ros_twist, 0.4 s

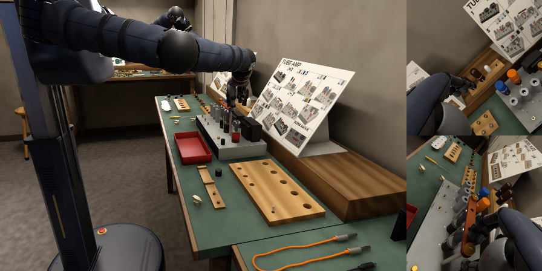R 567 30 178, 0 10 -100, 4 99 10, 31, tips 15 23 125, 24 69 125, 6 70 125, -10 40 66, -21 39 60. L 459 329 314, 0 0 -100, -100 0 0, 96, tips 15 12 123, 21 -106 124, 4 -106 125, -13 -107 122, -28 -104 102. Base. Camera 401 -915 450, 6 92 -38, 100 -6 0

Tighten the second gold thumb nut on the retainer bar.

right_twist: {linear: {x: -0.001, y: 0.000, z: -0.001}, angular: {x: 0.03, y: 0.01, z: 0.98}}
right_gripper: {position: 0.020}
right_thumb: {thumb_x: 0.000, thumb_y: 0.016, thumb_z: 0.000}
right_index: {index_x: 0.000, index_y: -0.012, index_z: 0.000}
right_middle: {middle_x: 0.000, middle_y: -0.011, middle_z: 0.000}
right_ring: {ring_x: 0.000, ring_y: 0.000, ring_z: 0.000}
right_little: {little_x: 0.000, little_y: 0.000, little_z: 0.000}
left_twist: {linear: {x: 0.000, y: 0.000, z: 0.000}, angular: {x: 0.00, y: 0.00, z: 0.00}}
left_gripper: {position: 0.096}
left_thumb: {thumb_x: 0.000, thumb_y: 0.000, thumb_z: 0.000}
left_index: {index_x: 0.000, index_y: 0.000, index_z: 0.000}
left_middle: {middle_x: 0.000, middle_y: 0.000, middle_z: 0.000}
left_ring: {ring_x: 0.000, ring_y: 0.000, ring_z: 0.000}
left_little: {little_x: 0.000, little_y: 0.000, little_z: 0.000}
cmd_vel: {linear: {x: 0.000, y: 0.000}, angular: {z: 0.000}}
